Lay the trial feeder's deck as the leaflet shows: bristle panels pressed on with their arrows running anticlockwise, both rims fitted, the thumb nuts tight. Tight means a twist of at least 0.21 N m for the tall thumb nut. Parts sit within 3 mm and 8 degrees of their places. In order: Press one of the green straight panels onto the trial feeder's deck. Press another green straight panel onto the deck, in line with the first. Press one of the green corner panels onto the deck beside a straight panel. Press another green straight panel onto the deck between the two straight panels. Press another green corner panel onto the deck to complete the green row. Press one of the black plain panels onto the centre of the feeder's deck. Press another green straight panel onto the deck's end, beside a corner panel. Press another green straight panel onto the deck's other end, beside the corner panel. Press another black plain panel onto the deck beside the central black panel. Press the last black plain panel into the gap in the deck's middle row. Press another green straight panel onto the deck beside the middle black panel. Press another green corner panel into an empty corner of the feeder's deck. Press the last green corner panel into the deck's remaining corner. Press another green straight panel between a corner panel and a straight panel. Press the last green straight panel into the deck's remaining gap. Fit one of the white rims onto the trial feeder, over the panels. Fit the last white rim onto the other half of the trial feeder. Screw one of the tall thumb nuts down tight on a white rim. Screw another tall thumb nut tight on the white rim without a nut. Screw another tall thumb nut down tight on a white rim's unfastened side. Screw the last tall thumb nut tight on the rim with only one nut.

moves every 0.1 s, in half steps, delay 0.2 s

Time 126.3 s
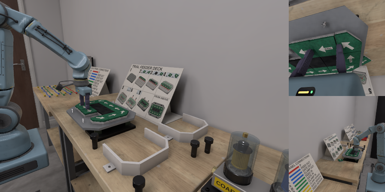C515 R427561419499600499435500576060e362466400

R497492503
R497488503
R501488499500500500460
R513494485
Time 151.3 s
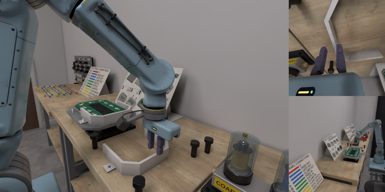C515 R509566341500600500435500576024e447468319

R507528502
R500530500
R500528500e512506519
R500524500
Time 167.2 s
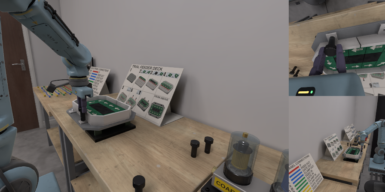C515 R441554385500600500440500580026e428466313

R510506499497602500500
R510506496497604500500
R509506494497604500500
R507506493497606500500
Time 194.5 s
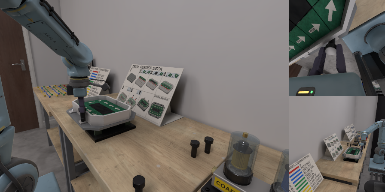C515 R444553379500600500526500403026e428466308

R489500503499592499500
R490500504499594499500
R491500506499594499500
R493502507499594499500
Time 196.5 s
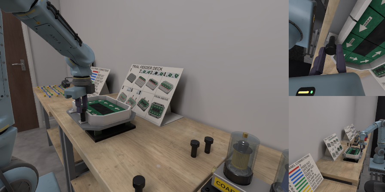C515 R444554385500600501529499596026e428466314

R506502492497594500500
R503502492497582500500
R502502493499554501500
R501502496500522500500
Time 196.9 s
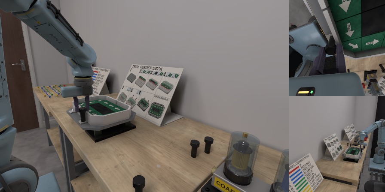C515 R446554384500600500586500551026e428466313

hold
hold
R501500496500532500500
R502500493500558500500
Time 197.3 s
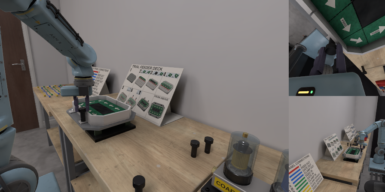C515 R446554383500600500596500530026e428466313

R500500494499542499500
R500500497500518500512
hold
hold
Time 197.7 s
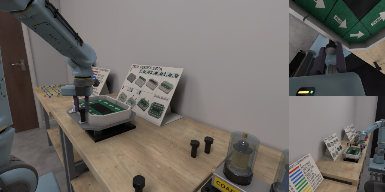C515 R446554382500600500600500503026e428466312

R499500501
hold
R503496500
R507488499
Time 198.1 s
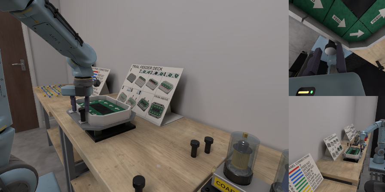C515 R446554382500600501600500501038e428466312

R510472496500494500500
R511458489500486500500
R527454465500466500500e495500457
R545458443500444500500e502502442
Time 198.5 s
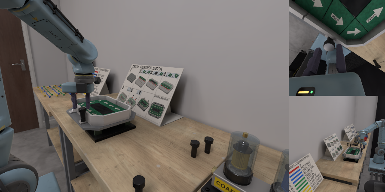C515 R448549381500600500600500505038e427466310

R552472430500430500500e511504437
R553490429499426501500e512504444
R555504427499426501500
R558512424500424500500
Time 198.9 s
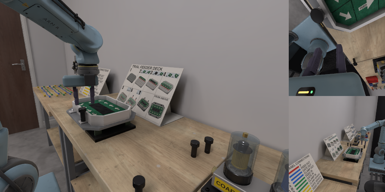C515 R459542367499600500585500552038e428466296

R558518422500424500500
R558522424499424499500
R559526420499420499500e512510461
R559528420500420500500e518510461
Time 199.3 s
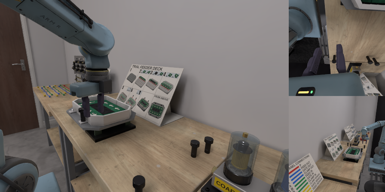C515 R470545352499600500549500587038e428467288

R559530423500422500500e517508466
R559534420500420500500e522508468
R559538420500420500500e524510468
R561544419500418497500e532514467
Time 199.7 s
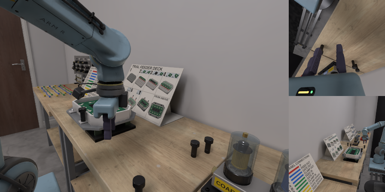C515 R483551335499600500492500600038e431469280

R556544426500424497500e536516462
R543538444499444499500e534514469
R527530465499464499500e526512481
R512516483e511506492
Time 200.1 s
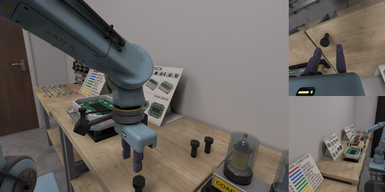C515 R495560318499600500439499579038e439472272

R503504494499496499500e501500499
Re500498503
R501500501500500500500
hold
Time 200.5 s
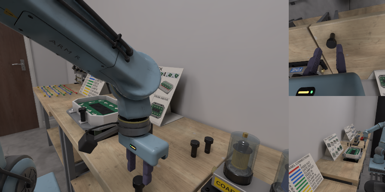C515 R497563315500600500430500571038e442474269

R500500500
R500502500
R503510503
R504518507
R503522506
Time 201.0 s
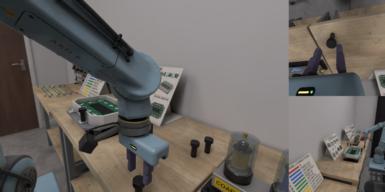C515 R498563315500600500430500572038e442474270

R501524501
R501524499501500499500
R500522500
R500514500
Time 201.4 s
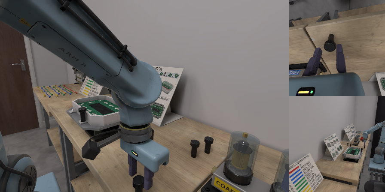C515 R498568316500600500430500571038e446473272

R501504499500500500462
R503500497
R503500497
R503500497
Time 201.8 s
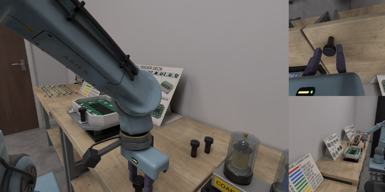C515 R498571316500600500430500571037e447474272

hold
R500500500
hold
hold
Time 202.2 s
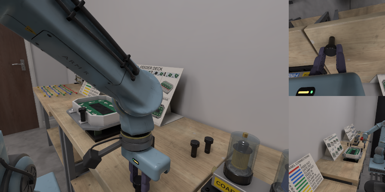C515 R499571316500600500430500571026e447474272

hold
R494478506500494500500
R488454514500486500500
R471438534500466500500
R454434556500446500500
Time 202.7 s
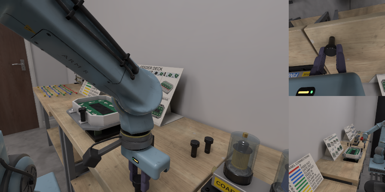C515 R498569316500600500429500570026e446474272

R441436568499432501500e505514470
R434440575500424503500e524514476
R432450577500422503500e533508493
R430454580501420501500e538504510
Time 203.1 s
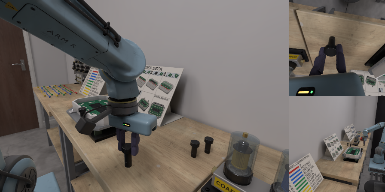C515 R489555327501600500408501540026e442475267

R430458582501418501500e542500526
R430460582500418503500e540494542
R428466584500418503500e536488554
R428468584501418501500e529486564
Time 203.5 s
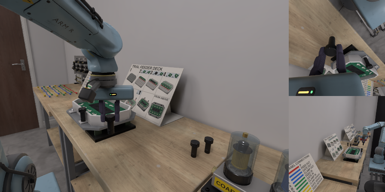C515 R474544344501600500402501481026e450476268

R427472585501416501500e520484572
R427476585501416501500e509482581
R427480585501416501500e493480585
R425482587501414501500e478480589
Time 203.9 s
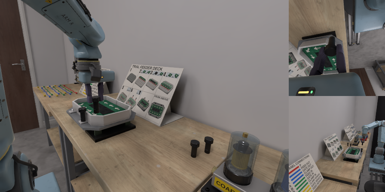C515 R459537362500600500432500427026e456473282

R425488587500416500500e461482589
R428494584501418501500
R438502571501430501500
R450506557501442501500
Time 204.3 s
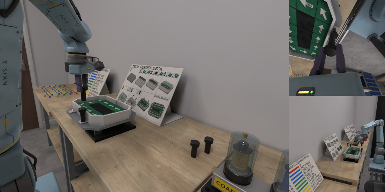C515 R443533381500600500489500401026e451468301

R455510552501448501500
R455520552500450500500
R455536552500450500500e376512562
R458550552501452501500e404518562
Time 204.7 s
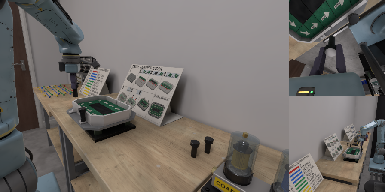C515 R429535396500600500540500408026e423466318

R473556538501464501500e444516552
R486554520501480501500e477512534
R496536507501492501500e496506515
Re503500503
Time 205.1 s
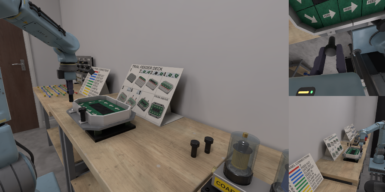C515 R422544405500600499565499424026e410469328

hold
R501500499
hold
R503504500
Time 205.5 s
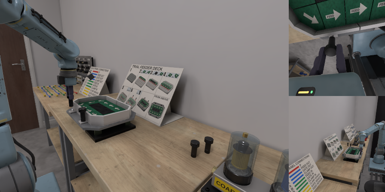C515 R421549405499600500567500426026e409470330

R504512501
R503514503500500497500
R501512501
R500512500500500500500e507500504
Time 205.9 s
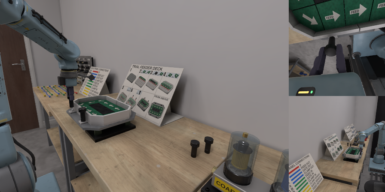C515 R422550405499600500567500426026e409470331

R500512500e510500504
R500512500e504500504
R497510500
R500506500500504500500
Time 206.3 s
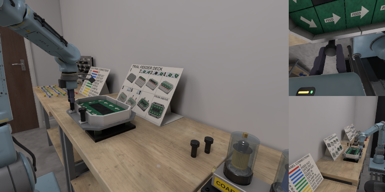C515 R422553406500600500567500426026e409470332

R499506499500512500500
R496506499500534500500
R494506497500560500500
R492506497500582500500e470508501
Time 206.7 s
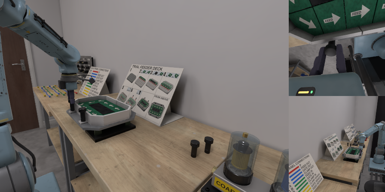C515 R422554406500600500564500423026e409470332

R487504498500600500500e458512502
R489504500499602499500e452514505
R490504501500590500500e455514508
R491504503500584500500e465512507
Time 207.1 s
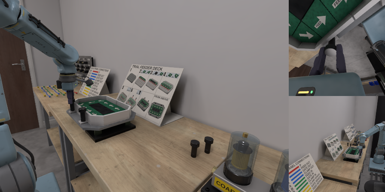C515 R420554405500600500511500401026e404472332

R491504506499584499500e484506507
R491504506499586499500e497502506
R493504507500586500500e498502507
R494504508499584499500e496504507
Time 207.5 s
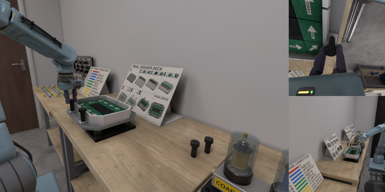C515 R418554406500600500448500414026e398474333

R494504508499586499500e496504510
R497504508500586500500e496504510
R498504510500586500500e491506511
R498504510500584500500e493506513
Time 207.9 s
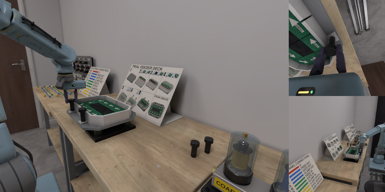C515 R417554407500600500407500462026e397474334

R501504510500586500500e491506511
R503504509500588500500e491506511
R503504509500588500500e491508511
R504504507500588500500e489508511
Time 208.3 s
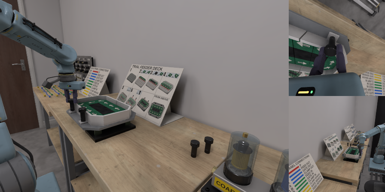C515 R417554410500600500403500526026e396475336

R507504507500590500500e491508511
R508504506500596500500e477514514
R510504504500608500500
R510504502500612500500
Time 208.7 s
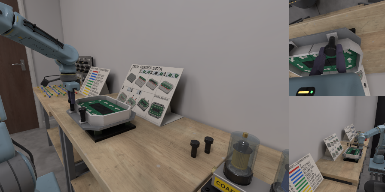C515 R418554411500600501440499580026e394476338

R511504500500614500500
R510504499499606499500e449534522
R507502496499588499500e476516510
R504502499500558500500e496504501
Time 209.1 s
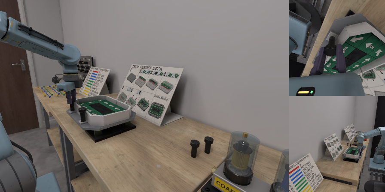C515 R421554411500600501519500598026e383483342

R500502500500526500500
hold
R499502501
R499502501500500500511
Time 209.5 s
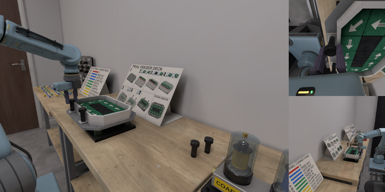C515 R422554411500600500560500580026e381484343

R499500501
R500494503
R501492504500498500500
R504496504500494500500
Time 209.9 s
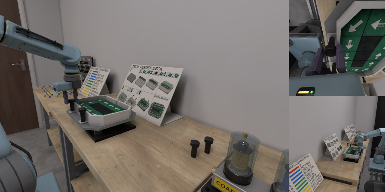C515 R422554411500600500560500580037e381485343

R500500506500476500500
R493500504500450500500
R489500503500424500500
R487500501500406500500
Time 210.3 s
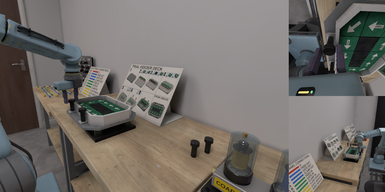C515 R422553412500600500553500585037e383483343

R486500500500396500500
R484500498500396500500
R485500496499396501500e544480488
R487500493499394501500e540484486
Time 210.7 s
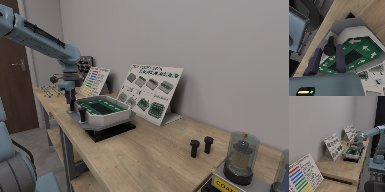C515 R419553412500600500488500599037e394477339

R489500489500394500500e538484485
R490500487500394500500e537486484
R493500484500394500500e533488485
R499500484500394500500e533490485
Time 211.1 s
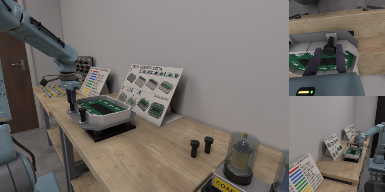C515 R416553410500600500414500551037e406472335

R500498483500394503500e531490486
R502500484499392501500e527492488
R506500486500394500500e523492489
R509500489501398501500e521494488
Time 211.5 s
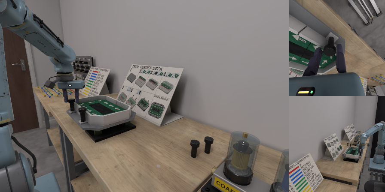C515 R416553407500600500401499483037e411470333

R511500489501400501500
R511500492500400500500
R514500495500402500500
R514500497499404501500
